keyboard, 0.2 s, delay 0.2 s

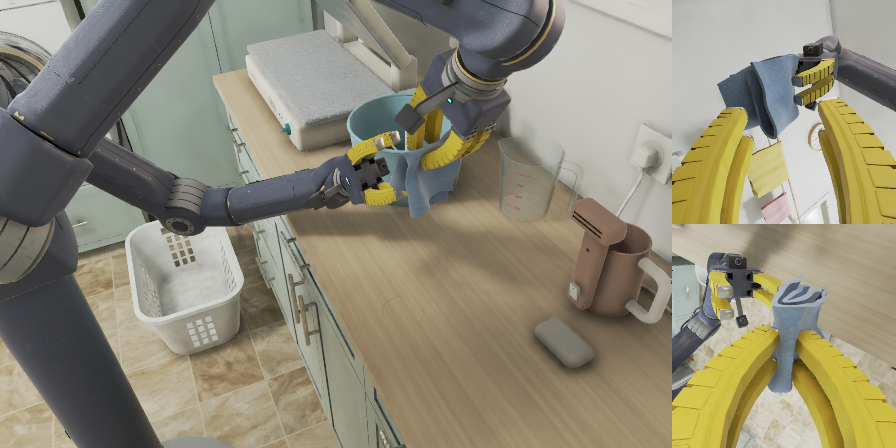R 97 406 652, -25 88 41, 47 48 -74, 8. L 59 476 728, 44 -58 -68, -32 -81 49, 61. Camera 740, -5 63 78, 100 7 0

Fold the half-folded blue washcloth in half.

R> x1 L> d11 r4 s17 x1
